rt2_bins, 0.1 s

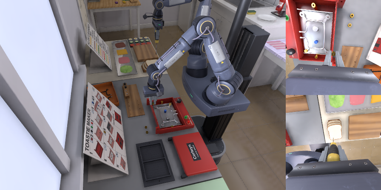R 320 -354 1110, 0 0 -100, 0 -100 0, 29. L 460 120 923, 0 0 -100, 100 0 0, 13. Base. Camera 662 840 1691, -14 -71 -69, -98 20 -1

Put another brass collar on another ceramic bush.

0 128 128 128 128 128 128 254 122 122 124 128 128 128 255 128 128 128
